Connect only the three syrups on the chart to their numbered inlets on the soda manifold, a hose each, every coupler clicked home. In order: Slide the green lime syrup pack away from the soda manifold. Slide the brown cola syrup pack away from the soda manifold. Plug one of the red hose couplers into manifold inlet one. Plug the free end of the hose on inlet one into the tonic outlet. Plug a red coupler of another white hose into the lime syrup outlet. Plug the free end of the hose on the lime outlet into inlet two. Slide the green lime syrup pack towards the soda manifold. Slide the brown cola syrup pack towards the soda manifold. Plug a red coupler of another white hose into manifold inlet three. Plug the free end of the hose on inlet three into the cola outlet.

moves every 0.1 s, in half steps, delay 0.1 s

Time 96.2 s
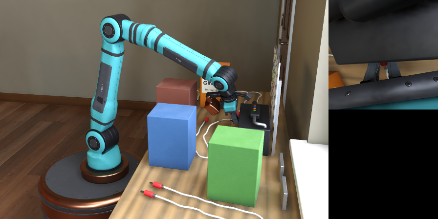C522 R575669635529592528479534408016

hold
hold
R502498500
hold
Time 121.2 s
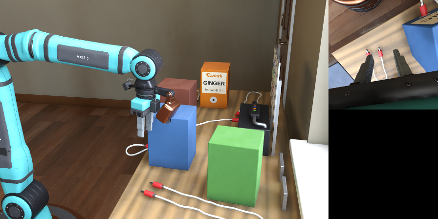C522 R481637533489599507548499588042

R509594410528512549500
R507592419524510544500
R504584434520508537500
R501574447517508530500
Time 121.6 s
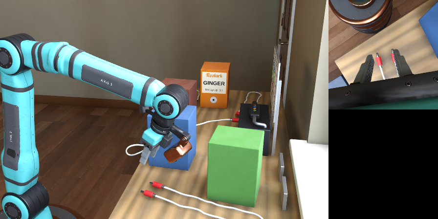C522 R482652518464590524554499584042

R501552466510506519500
R499528481
R499510496502500503500
R498500501
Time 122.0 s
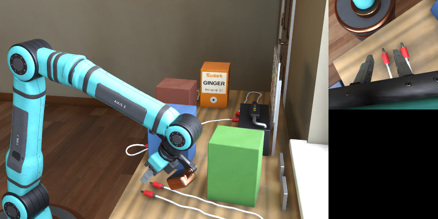C522 R483663511453582533557500582042

hold
hold
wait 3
R498498504
hold
